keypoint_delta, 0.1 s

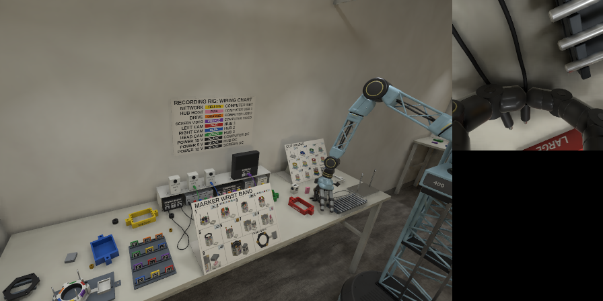R 643 831 1187, -15 98 -11, 2 -10 -99, 0, tips 0 -13 157, 30 119 162, 0 8 160, -30 118 162. Base. Camera 1636, 2 39 92, 100 -5 0

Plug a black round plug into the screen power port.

R500499500500500498500500498t500503499i500492506m500496497r500492506 B500500500
